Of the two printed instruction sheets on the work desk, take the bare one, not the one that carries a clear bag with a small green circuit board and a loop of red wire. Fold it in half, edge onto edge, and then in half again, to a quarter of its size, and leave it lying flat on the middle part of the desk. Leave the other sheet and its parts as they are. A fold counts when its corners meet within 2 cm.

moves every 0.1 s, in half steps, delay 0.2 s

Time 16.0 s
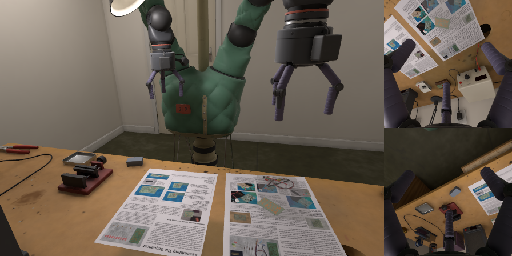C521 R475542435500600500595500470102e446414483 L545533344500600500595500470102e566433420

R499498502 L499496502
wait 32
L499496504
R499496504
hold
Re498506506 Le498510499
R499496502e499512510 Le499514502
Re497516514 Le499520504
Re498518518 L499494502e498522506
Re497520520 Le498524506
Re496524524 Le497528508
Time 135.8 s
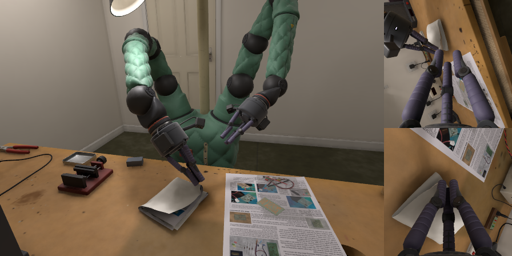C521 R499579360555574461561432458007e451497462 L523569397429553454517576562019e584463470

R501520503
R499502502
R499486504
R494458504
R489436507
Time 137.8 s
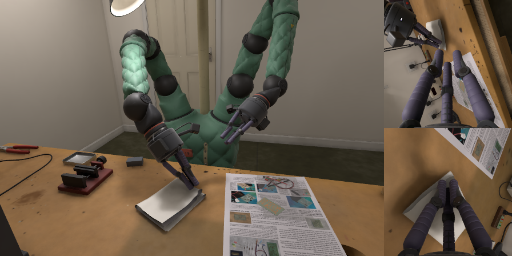C521 R495581362555574461561432458007e449497463 L523569397429553454517576562019e584463470

R402480442
R397492436
R401502438
R427502455
R458502475
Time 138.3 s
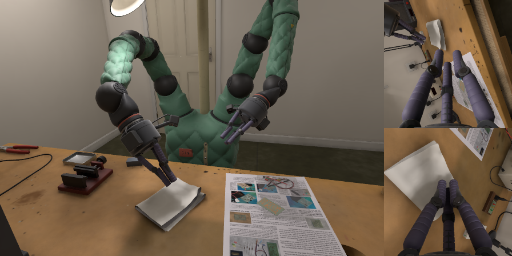C521 R481574354556574461561432458007e444499459 L523569397429553454517576562019e584463470

hold
hold
hold
hold
R499498504500488511505
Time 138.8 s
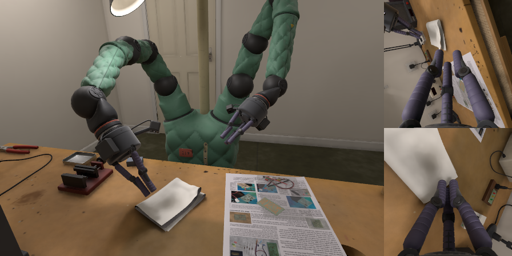C521 R471575348556574461561432458007e441503455 L523569397429553454517576562019e584463470

R497500508501476522509
R497500509503466529500
R496502511503464533512
R496502511503462533500
R496504511503462533504
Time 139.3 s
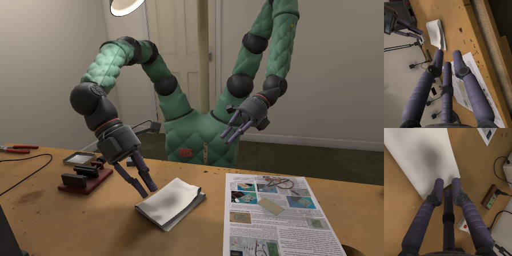C521 R471575348552579468572439466019e442504453 L523569397429553454517576562019e584463470

R497502509503462533500
R498504512503460533504
R496502511503462533500
R496502511503460533504
R494502511504462535500
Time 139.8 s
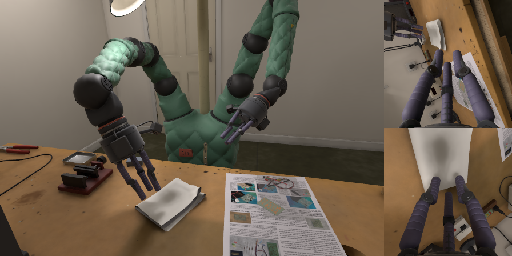C521 R470576350540590482590458486028e446505448 L523569397429553454517576562019e584463470

R495502509504462535504
R495502509503462535500
R494502511503462533504
R494502511503462533500
R494502511504462531500
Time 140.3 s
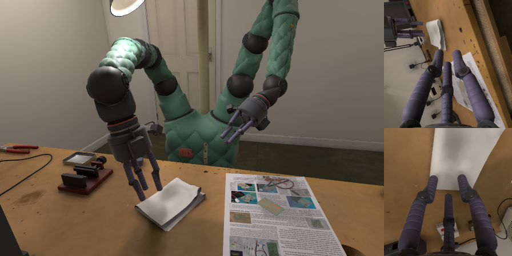C521 R470578352521597492597480510039e452506443 L523569397429553454517576562019e584463470

R495512507504470525500
R498522506502480518500
R498534506
R499538504
R499532504499498502500
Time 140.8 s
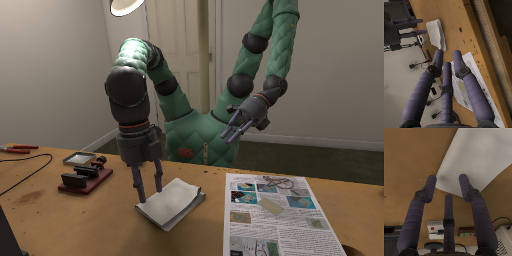C521 R469580353505600497595496530041e457507441 L523569397429553454517576562019e584463470

R499524502
R499514502
hold
hold
R499498502500500500497
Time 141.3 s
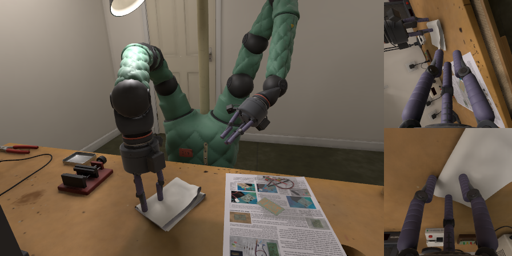C521 R469586353503600498595497531041e458509440 L523569397429553454517576562019e584463470

R499496504500500500508
hold
hold
hold
R499498502
hold
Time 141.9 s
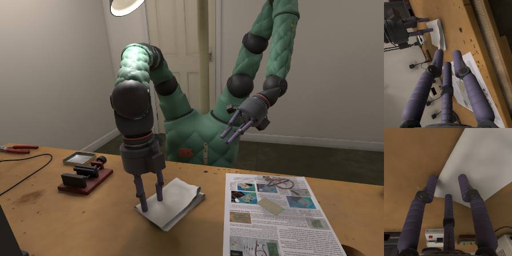C521 R469586353503600498595498531039e458509440 L523569397429553454517576562019e584463470

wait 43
R499496502498500499493
hold
R497496503
R497498503500500500504
hold
hold
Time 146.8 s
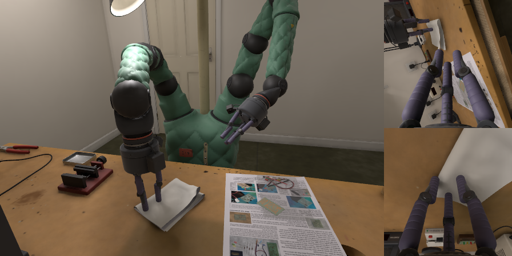C521 R469586353504600497595498531032e458509441 L523569397429553454517576562019e584463470

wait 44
R499496504500500500494
hold
hold
hold
hold
hold
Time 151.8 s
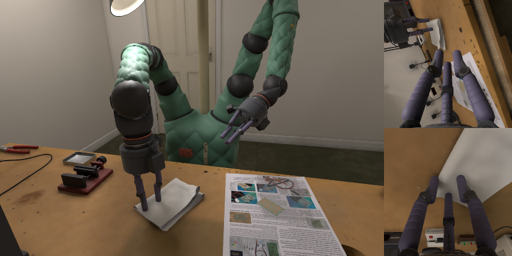C521 R469586353503600497595498531033e457509441 L523569397429553454517576562019e584463470

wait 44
R499496502500500500494
hold
R499496504
hold
R497498503500500500496
hold
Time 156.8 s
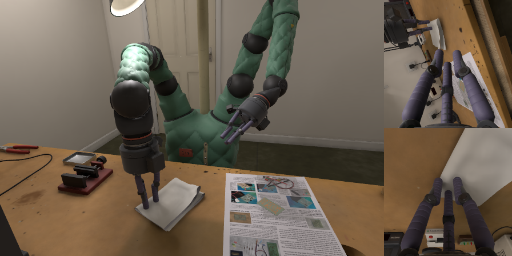C521 R469586353503600497595498531021e457509440 L523569397429553454517576562019e584463470

hold
hold
R499496504
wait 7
R499496504499500497513
R499496502497500497525
R501496503
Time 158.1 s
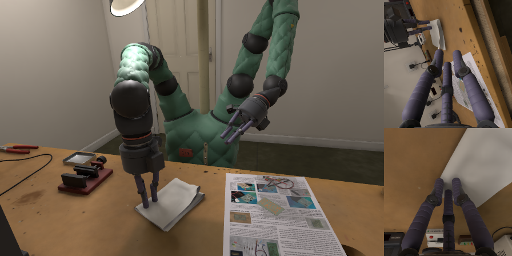C521 R468586353503600498595498531017e457509441 L523569397429553454517576562019e584463470

R501498503497500497500
R501498503
hold
R499498502
hold
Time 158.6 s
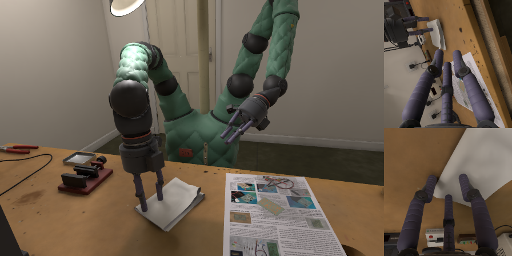C521 R469586353505600496595496531042e457508441 L523569397429553454517576562019e584463470

R499502502
hold
R499502502
hold
R499498504498500499492
hold
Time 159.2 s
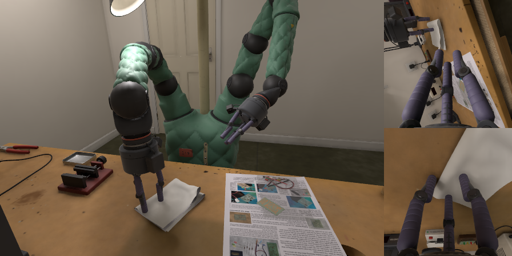C521 R469587353505600496595496531042e457509441 L523569397429553454517576562019e584463470

hold
R497498503500500500500
R497498501500500500504
hold
hold
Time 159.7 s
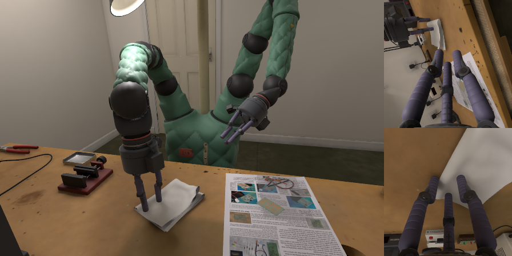C521 R469587353506600495595496531034e456508442 L523569397429553454517576562019e584463470

hold
hold
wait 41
R499496504500500500493
hold
hold
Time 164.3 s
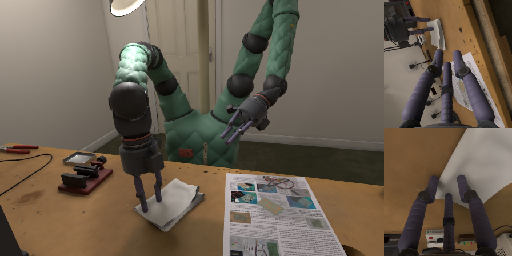C521 R469587353506600495595496531035e456508442 L523569397429553454517576562019e584463470

hold
hold
hold
R499498504500500500494
R497498503
hold
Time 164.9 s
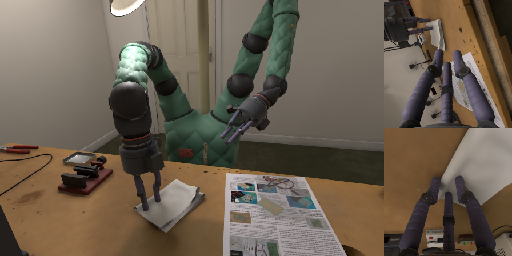C521 R469587354506600495595496531026e456508442 L523569397429553454517576562019e584463470

hold
R499498504500500500497
hold
hold
hold
hold
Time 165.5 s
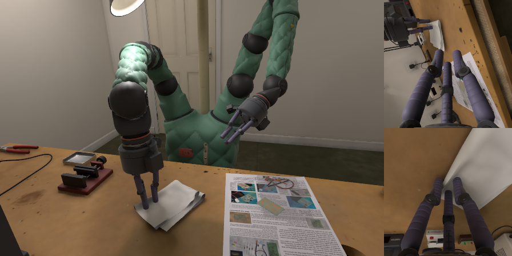C521 R468587354505600496595496531020e456508442 L523569397429553454517576562019e584463470

hold
R499496502500500500507
R499494502500500500514
R500494500
R500492500498500499517
R500490500
R500488500
R499478502500500500500
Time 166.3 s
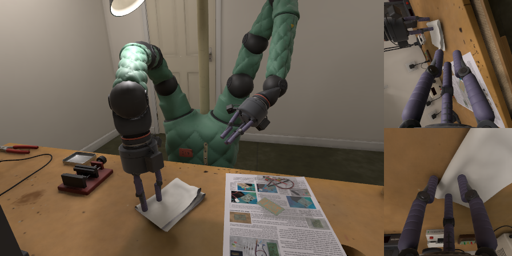C521 R469587354505600496595496531040e456508442 L523569397429553454517576562019e584463470

R499464502500500500503 L499496502500500500508
R497450503
R490440505497500497520 L499496502500500500533
R468444512489500488500e469470534
R444450521482500479532 L499498502498500499540
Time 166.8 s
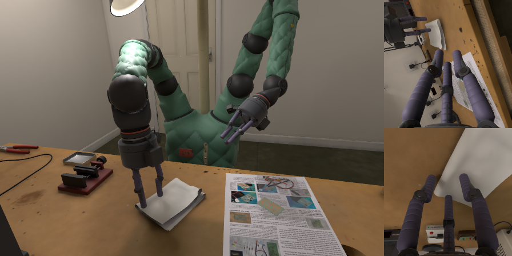C521 R469584353506600495595496531043e456506442 L523569396429553454517576562019e584463470

R424454528474500472500 L497496503498500499527
R415456531471500469531 L497496503500500500535
R412456533470500466500
R415460530471500467500
R437468522479500476500
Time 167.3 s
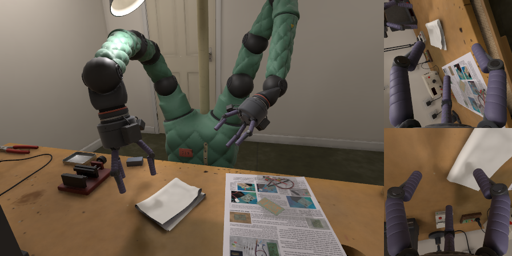C521 R459573357518597484594488532090e446498453 L523569397429553454517577562084e584463470

hold
L502498501
L502498501
hold
hold
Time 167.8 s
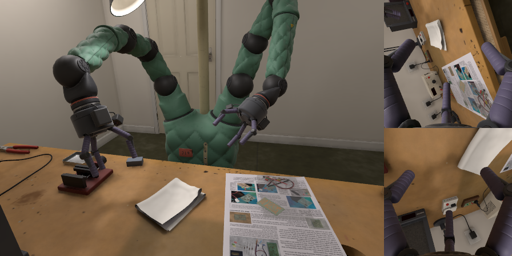C521 R448568360532590471591478535102e437493463 L523568397429553454517576562102e584463470

R510502497506514502493
R522508493513530505485
R531512490517542506500
R536514487519546507478
R536514487519548507500
